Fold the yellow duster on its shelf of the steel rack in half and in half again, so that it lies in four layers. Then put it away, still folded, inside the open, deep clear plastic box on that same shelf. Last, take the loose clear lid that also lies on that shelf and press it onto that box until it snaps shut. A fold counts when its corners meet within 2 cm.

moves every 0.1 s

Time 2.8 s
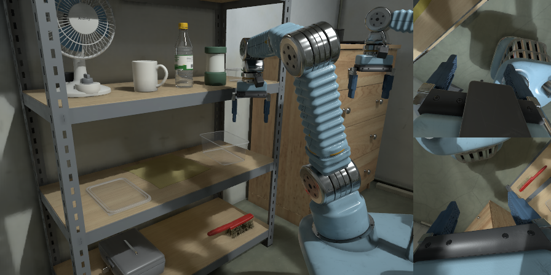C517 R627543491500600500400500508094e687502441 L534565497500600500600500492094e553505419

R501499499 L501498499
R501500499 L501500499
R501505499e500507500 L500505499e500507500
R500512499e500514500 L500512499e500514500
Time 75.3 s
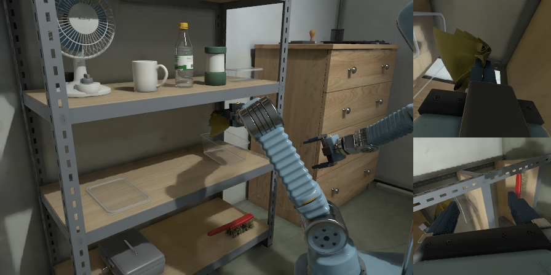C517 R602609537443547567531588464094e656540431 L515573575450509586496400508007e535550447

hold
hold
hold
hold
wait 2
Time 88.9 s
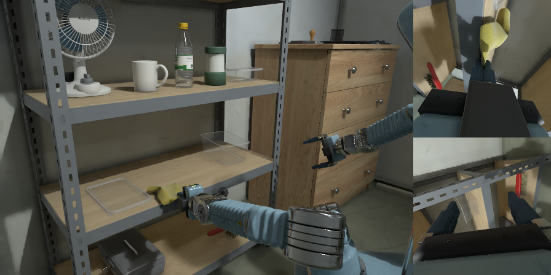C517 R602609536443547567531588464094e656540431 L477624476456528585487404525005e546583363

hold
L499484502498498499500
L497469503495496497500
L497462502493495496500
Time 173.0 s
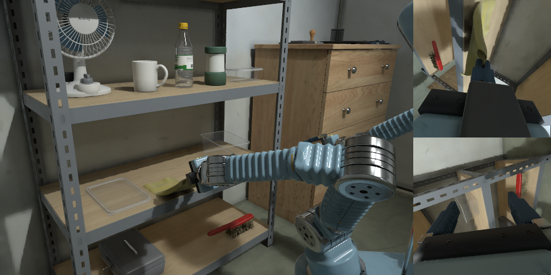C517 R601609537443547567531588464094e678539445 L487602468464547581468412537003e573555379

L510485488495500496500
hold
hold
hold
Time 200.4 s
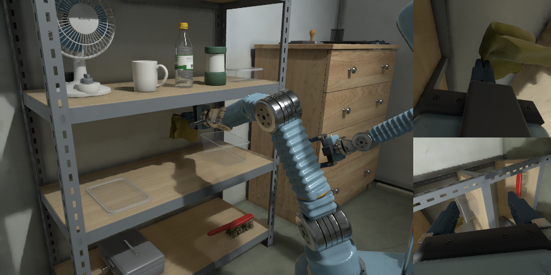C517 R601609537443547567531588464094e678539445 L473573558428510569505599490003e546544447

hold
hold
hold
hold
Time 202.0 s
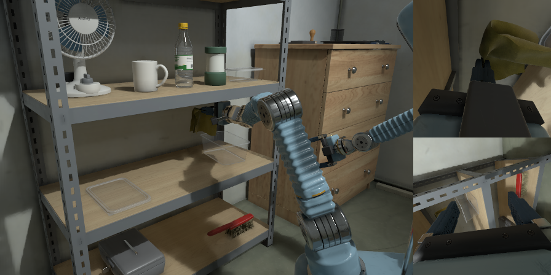C517 R601609537443547567531588464094e678539445 L495570572428503569502600497003e549545455

L533498520
L532498519
L530497518
L520497511
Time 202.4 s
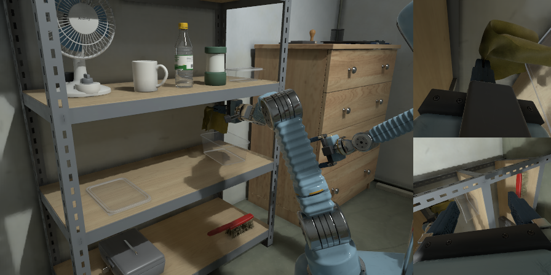C517 R601609537443547567531588464094e678539445 L508570580428503569502600497003e552546462

hold
hold
hold
hold
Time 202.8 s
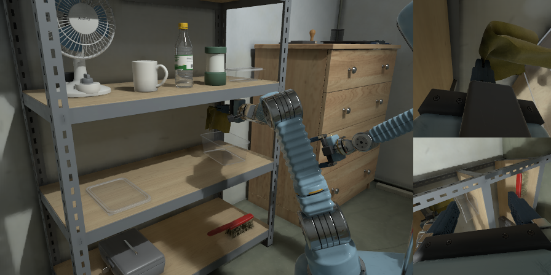C517 R601609537443547567531588464094e678539445 L510570581428503569501600497003e552546463

hold
hold
hold
hold
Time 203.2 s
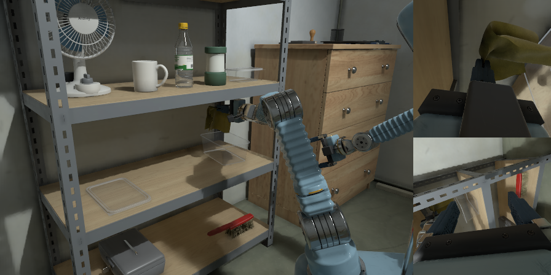C517 R602609537443547567531588464094e678539445 L510570581428503569501600497003e552546463

hold
hold
hold
hold
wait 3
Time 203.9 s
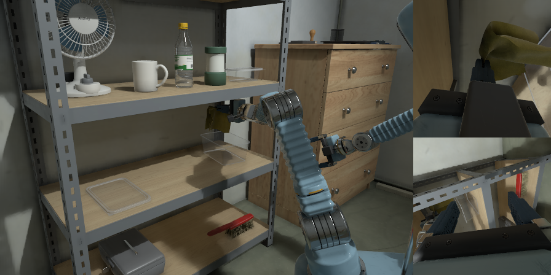C517 R601609537443547567531588464094e678539445 L510570581428503569501600497003e552546463

Le493503501
Le488505501
Le486505500
Le487505501
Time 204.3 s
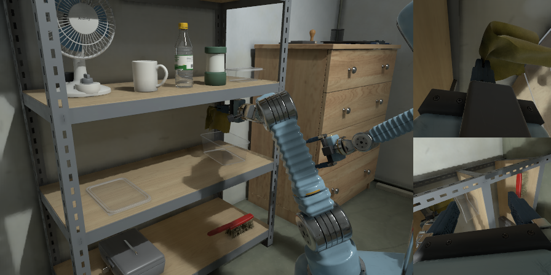C517 R601609537443547567531588464094e678539445 L510570581428503569502600497003e548548463

Le487506501
Le487507501
L501498500e486508501
Le485508502
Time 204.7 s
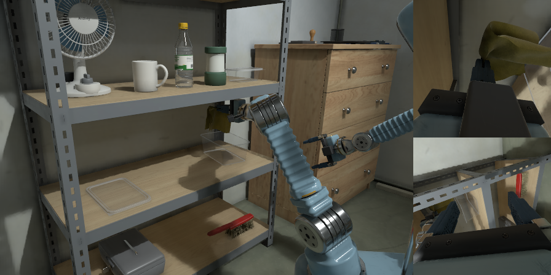C517 R601609537443547567531588464094e678539445 L511570581428503569502600497003e543550463

Le484509502
Le483510502
Le482512502
Le480515503
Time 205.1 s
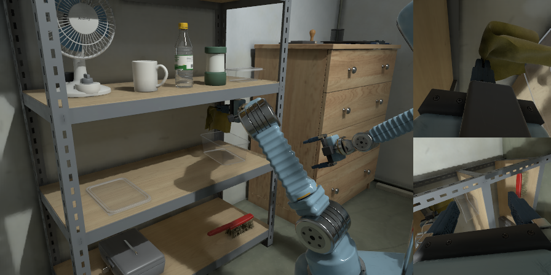C517 R601609537443547567531588464094e678539445 L511570581428503569502600497003e536554463

Le478518504
Le476521506
Le474524507
Le474528509
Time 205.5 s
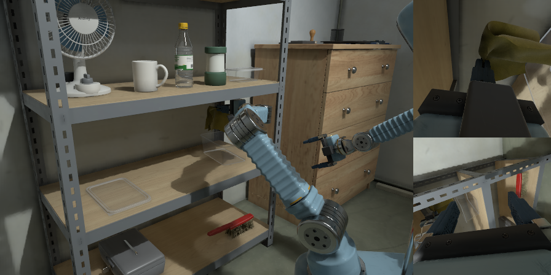C517 R601609537443547567531588464094e678539445 L510570581428503569502600497003e527562465

Le474531511
Le479529511
L500498499
hold
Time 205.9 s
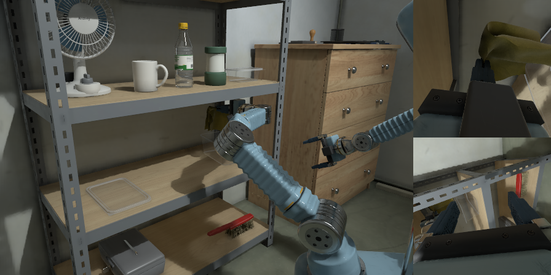C517 R601609537443547567531588464094e678539445 L510570581428503569502600497003e519572468

hold
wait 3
L499509503497500498500
L497521507493500496500e498509509
L496528510490500495500e498512512
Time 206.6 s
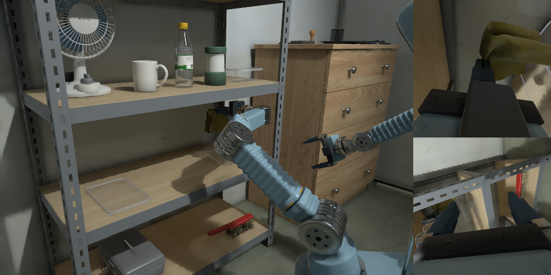C517 R601609537443547567531588464094e678539445 L510574583428508569504600493003e519573469

L495526511489500494500e499511513
L495524510489500494500e501510513
L495523509488500493500e501509512
L496521507488500494500e502509512
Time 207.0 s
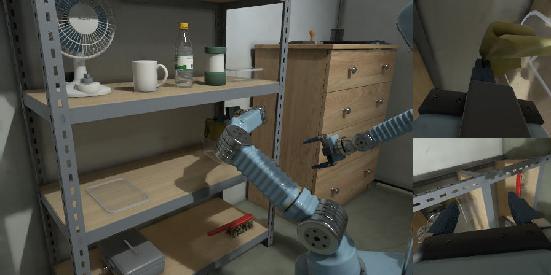C517 R601609537443547567531588464094e678539445 L507585587429525566513596477003e519578474

L497517506490500494500
L499511503494500496500
hold
hold
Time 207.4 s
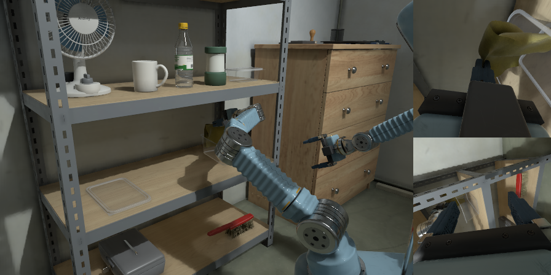C517 R601609537443547567531588464094e678539445 L506591589431536563518593468003e519579477

hold
hold
hold
L500497499
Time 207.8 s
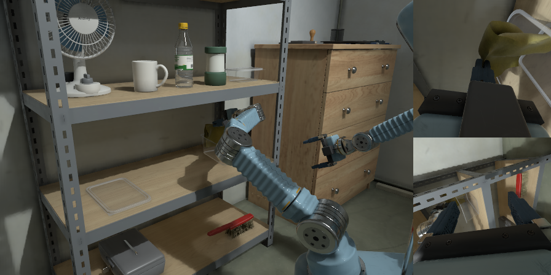C517 R601609537443547567531588464094e678539445 L507591589431536563518593468003e519579477

hold
hold
hold
hold
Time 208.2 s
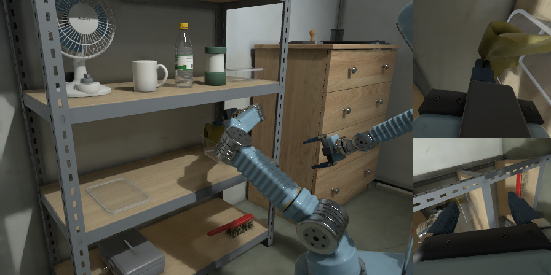C517 R601609537443547567531588464094e678539445 L506591589431536563518593468003e519579477

hold
hold
L501506498495500498500
L502513496490500495500
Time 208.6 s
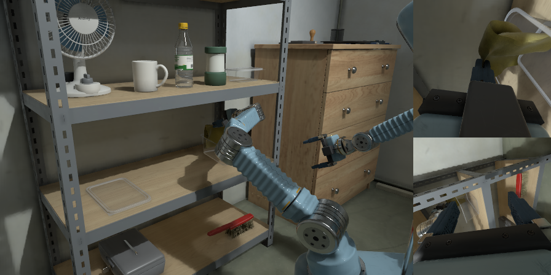C517 R601609537443547567531588464094e678539445 L506593588432540562520591464003e519579477

L504515493489500494500
L506512491491500495500
L508510489493500496500
L508509488493500496500
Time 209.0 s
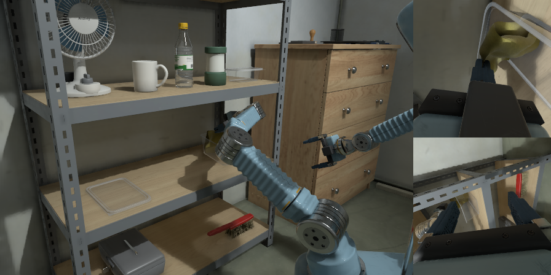C517 R601609537443547567531588464094e678539445 L509599585435551556526584453003e520579477

L508510487493500496500e498502499
L508510488492500496500
L508511488491500495500
L508511488490500495500
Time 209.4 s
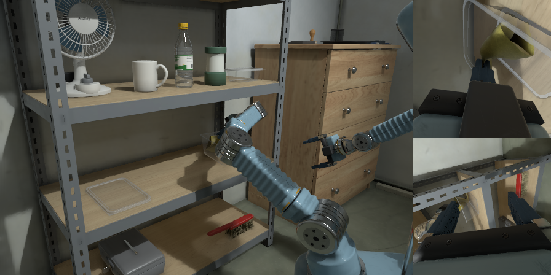C517 R601609537443547567531588464094e679539445 L512604580439561550531577444003e519579477

L508512488489500494500
L508511488489500494500
L505506492493500495500
L503500497497500498500
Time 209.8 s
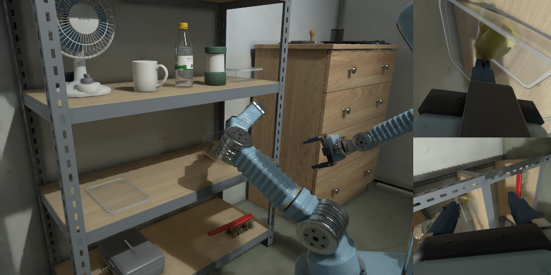C517 R601609537443547567531588464094e679539445 L514608576444571542536567435003e520579478

L501498499
hold
hold
hold
L500502500496500498500
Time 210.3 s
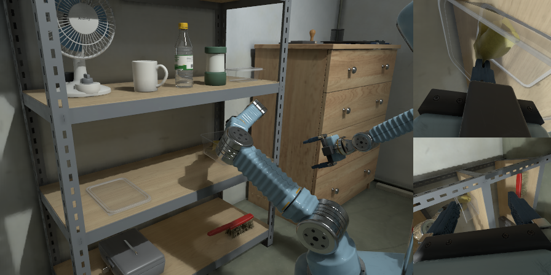C517 R601609537443547567531588464094e679539445 L514608576444571542536567434003e520579478

L500506500492500495500
L501507499490499494500
L502505497490499494500
L503503495490500494500e506507513
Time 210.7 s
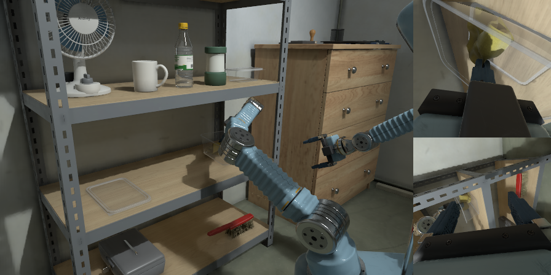C517 R601609537443547567531588464094e679539445 L515611576449580532541555427003e523581482

L503503494490500494500
L505502492490500495500
L506502491490500495500
L507501489489500494500
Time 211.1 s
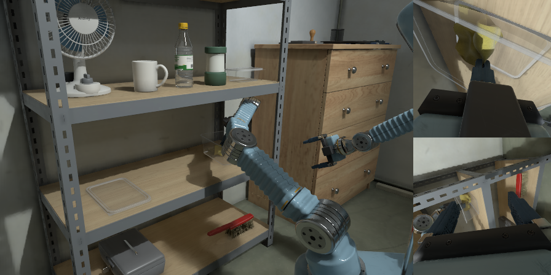C517 R601609537443547567531588464094e678539445 L516613573456588520544540420003e525583486

L506501489489500494500e510496507
L506501488490500495500e511492505
L506501489490500495500e511493505
L506502490490500494500e512497508
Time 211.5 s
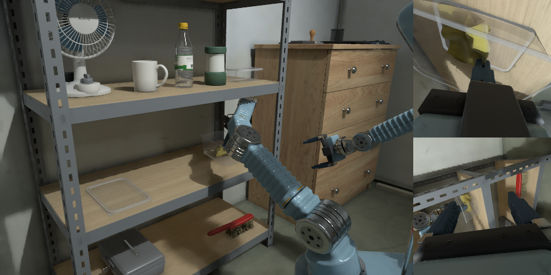C517 R602609537443547567531588464094e678539445 L519614569463593506547524415003e529580489

L506502491490500494500e512499510
L505504492490500494500e513501511
L504504493490500495500e514502512
L502502495493500497500e510502509
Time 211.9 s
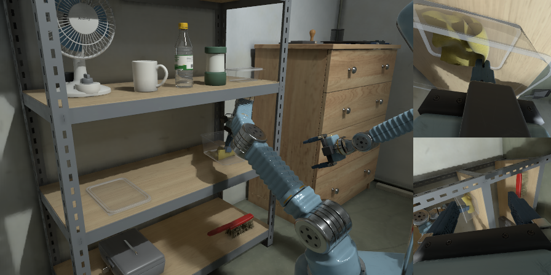C517 R601609537443547567531588464094e679539445 L520616566471595493548508413003e534580492

hold
hold
hold
hold
L502500497
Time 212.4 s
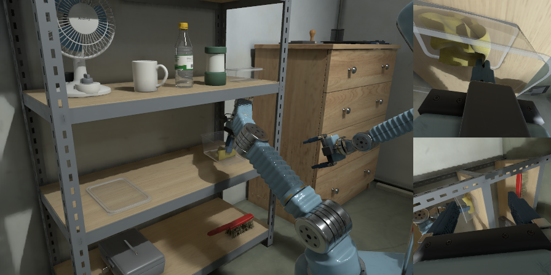C517 R601609537443547567531588464094e678539445 L521617565472595490548505413003e535580493

L504501494499499499500
L505502493e498495495
L505502493e498494495
Le499496496
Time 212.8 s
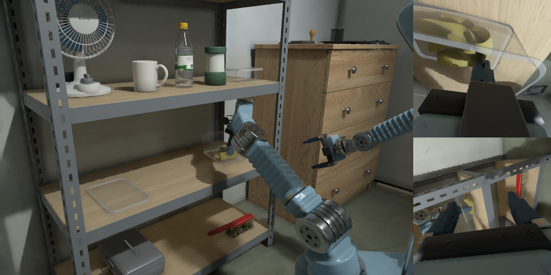C517 R601609537443547567531588464094e678539445 L522618562472595489549504413003e534578491

L501499498500500499500
L501498499
hold
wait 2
L500498499499500500535
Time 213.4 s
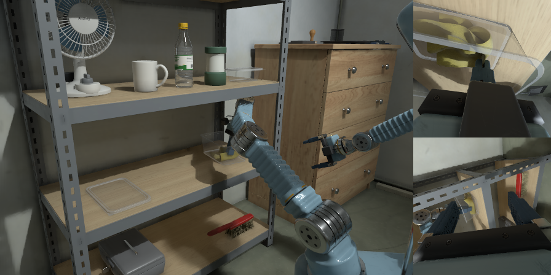C517 R601609537443547567531588464094e679539445 L522618562473596489549504413003e534578490

Le503498501
hold
hold
L500499499500501500500
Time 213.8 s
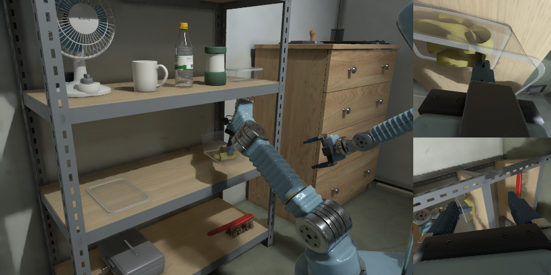C517 R601609537443547567531588464094e678539445 L522618562473596488549503413003e534577491

L500498499
L500495500501500501500
L500491500
L500490500502500502500
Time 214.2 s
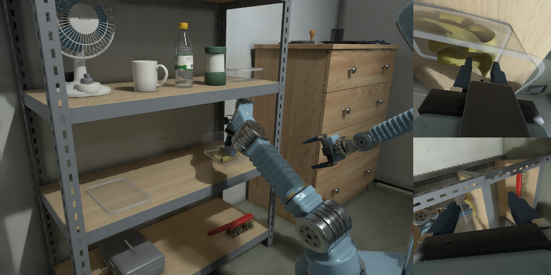C517 R601609537443547567531588464094e678539445 L522617562472596489549504413038e534577490

L500491500
L500494500502500501500
hold
hold
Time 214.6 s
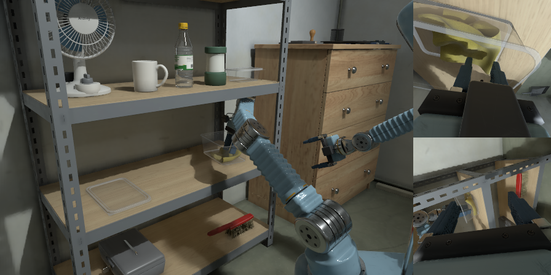C517 R601609537443547567531588464094e678539445 L522615563471595491548507413038e535575489

L501498500
hold
L498496506502500501500
L492494516507500504500
L489493525511501506508
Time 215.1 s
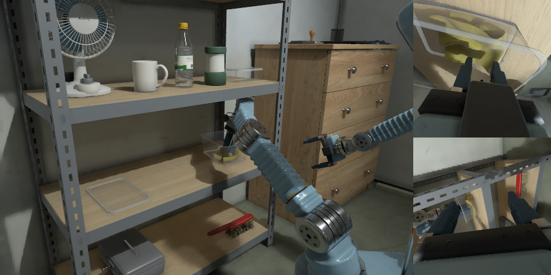C517 R601609537443547567531588464094e678539445 L521614566469595495548511413038e536576490

L488492528513500507500
L488492529513500508500
L489492529513500508500
L490491529513501507500
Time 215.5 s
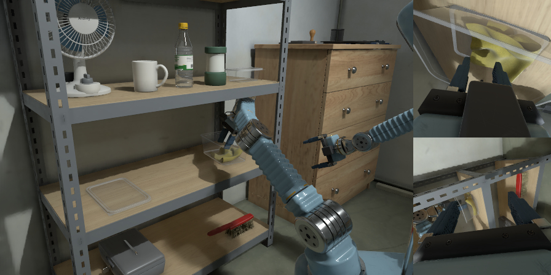C517 R601609537443547567531588464094e678539445 L516612577460591511546531417046e538577493

L490491529513500507500
L492493523510500506500
L497495512506500503500
hold
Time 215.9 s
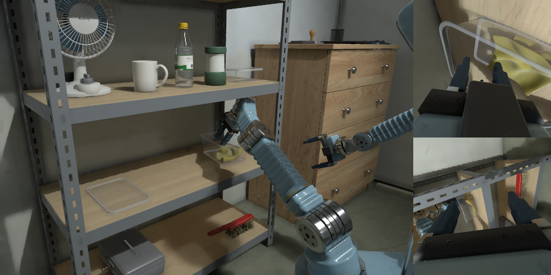C517 R601609537443547567531588464094e678539445 L513610586454586523543544422046e540578495

hold
hold
hold
hold
R504499517503498503500 L496491502509500506500
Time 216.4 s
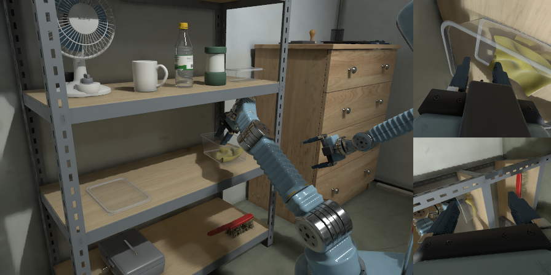C517 R601609537443547567531588464094e678539445 L513610586454586524543545422046e540578495

R507500534506496506500 L493483503517500511500
R508502543508496508500 L493478502522500512500
R503501542508496508500 L494477501522501512500
R496500540508496507500 L493476499522501512500e491480470
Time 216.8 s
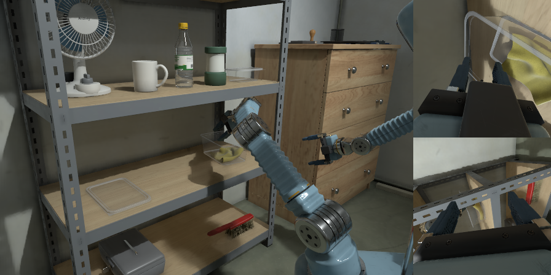C517 R603610552436535568524593474094e682544460 L510603588441567545534571438046e534568482

R490500539507496507500 L493475496522500512500
R482500537506496506500 L490475493522500512500
R477500537505496506500 L488474490522500512500
R474499534506497506500 L483475487522500512500
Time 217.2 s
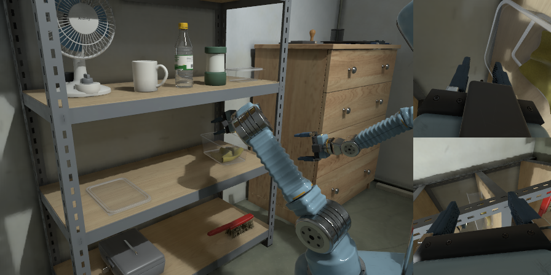C517 R596610568429524566518597483094e679553475 L505594585432540562520591463046e533560471

R473500535506497506500 L481476485521500511500
R472500534505497506500 L487484489513501507500
R475501533505497506500
R484499520
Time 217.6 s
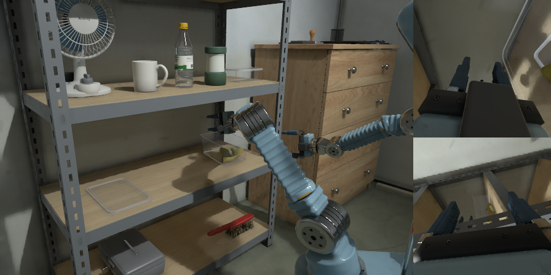C517 R585611582425514564510599491094e672565488 L500587581430520568510598482046e533557464

R494498508
hold
hold
hold
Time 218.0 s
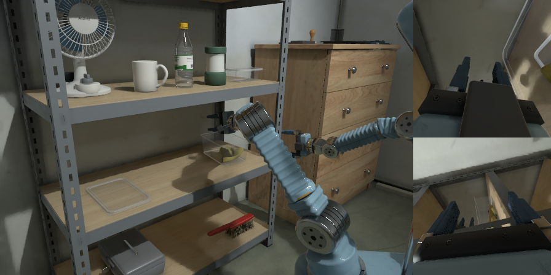C517 R584611584424512564509599492094e671567490 L500587581429520568510598482046e533557464

Le493506502
Le486512502
Le481517502
L500498500e479519502
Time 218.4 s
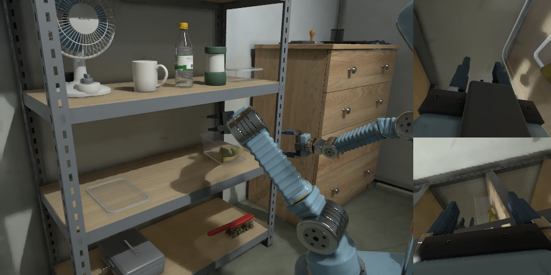C517 R584611584424512564509599492094e671567489 L500587582429520568510598481046e529560464

Le477522503
Le476525504
Le476528505
Le477531507
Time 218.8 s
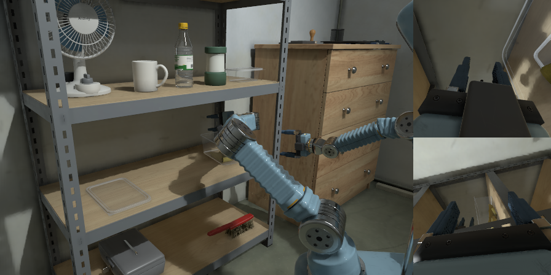C517 R584611584424512564509599492094e671567489 L500587582430520568510598481046e519570465

Le481529507
hold
hold
hold
hold
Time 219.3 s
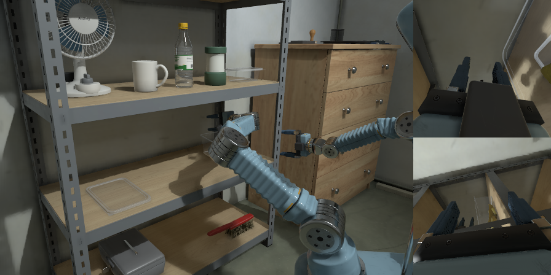C517 R584611584424512564509599492094e671567489 L500587582429520568510598482046e515577466

L508504505495506495490
L515511511490513489500e496505499
L518514513488516486500e494508500
L518515511488517485500e494510502
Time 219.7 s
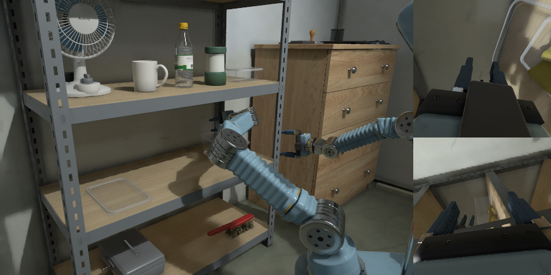C517 R584611584424512564509599492094e671567489 L504592585443536574518593469036e513578466

L518514508488516484500
L516516506488514483500
L515515503488513483500
L515515501487513482500
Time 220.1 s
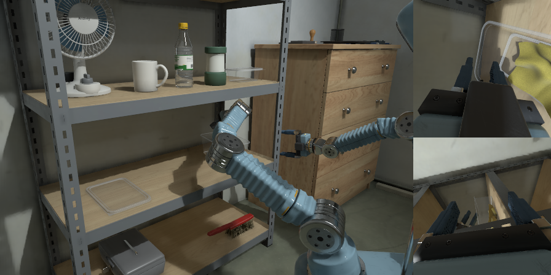C517 R584611584424512564509599492094e671567489 L511599588469559575530581449036e512582468

L515514497487511482500
L517514495486510481500e501518518
L519513491486509481500e502517519
L520512488485507481500e505513518
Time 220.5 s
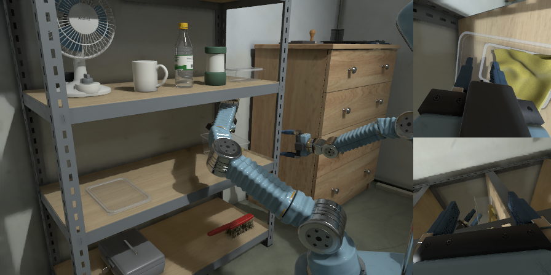C517 R584611584424512564509599492094e671567489 L518605586498577564540559430036e512588474

L521510484484505481500e507508516
L522509480483504482500e507507515
L523507477483503483500e506506513
L522506475482502485500e507504511
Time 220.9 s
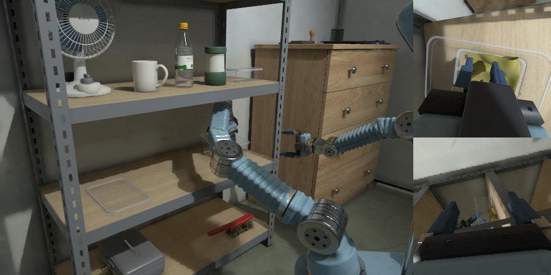C517 R584611584424512564509599492094e671567489 L526610579523587545547530417036e514591480

L521504474482501487500e507503511
L518502475483500490500
L512500484489500494500
hold
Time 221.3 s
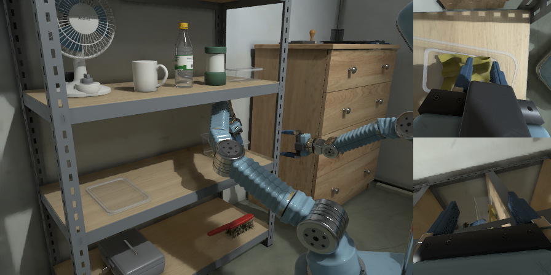C517 R584611584424512564509599492094e671567489 L534611570536590525548505413036e516592483

hold
L500498499
hold
L499498500499499500464
L498499503
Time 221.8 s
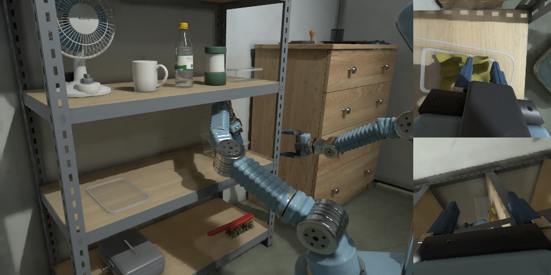C517 R584611584424512564509599492094e671567489 L534611570537590524549504413031e517592483

L497500505
L496500506
L497500506
L497500506
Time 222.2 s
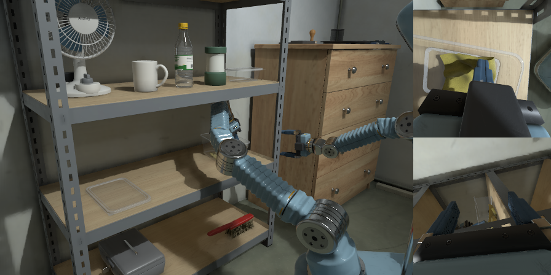C517 R584611584424512564509599492094e671567489 L532612572537590524549503413000e519592486

L497502504
L498504503
L499507502
L499509501500500500500
